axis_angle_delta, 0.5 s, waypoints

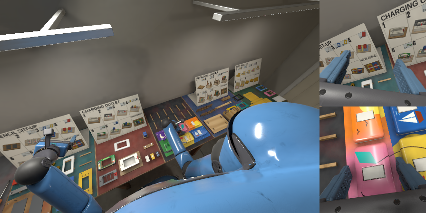R 433 -377 31, 0 -65 -76, -100 1 0, 86. L 503 321 345, 83 8 -55, -25 -82 -51, 86. Base. Camera 101 -32 853, 58 -26 -77, -41 -91 0

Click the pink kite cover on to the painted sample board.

right position: 0.0 1.7 5.9; rotation: -0.30 -0.78 0.55 1.7
left position: 0.0 0.0 0.0
base: 0.0 0.0 0.0
